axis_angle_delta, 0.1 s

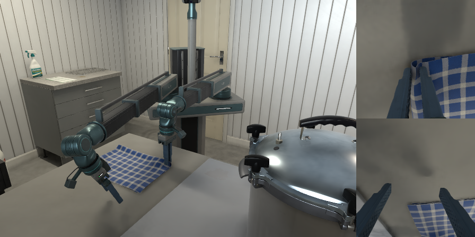R 772 -488 45, -21 34 -92, -86 -51 1, 80. L 562 -259 26, 0 0 -100, 71 -70 0, 13. Camera 1536 -403 597, -92 18 -35, 20 98 -1

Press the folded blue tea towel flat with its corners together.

right position: 0.0 0.0 0.0
left position: 0.1 0.0 0.0; gripper: 0.6
